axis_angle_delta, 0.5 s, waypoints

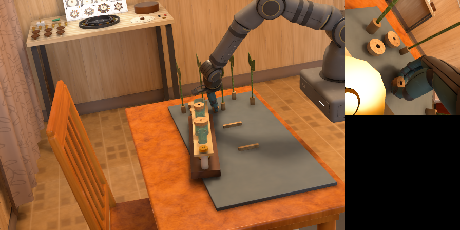R 467 -211 31, -17 6 -98, -1 -100 -5, 20, tips 13 23 104, 18 56 105, 3 55 106. Base. Camera 752 1483 845, -6 -90 -43, -99 12 -11

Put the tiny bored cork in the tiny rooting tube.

position: 0.0 0.1 0.8; gripper: 0.5; thumb: 0.0 0.5 -0.1; index: 0.0 -0.4 -0.1; middle: 0.0 -0.4 -0.1
base: 0.0 0.0 0.0
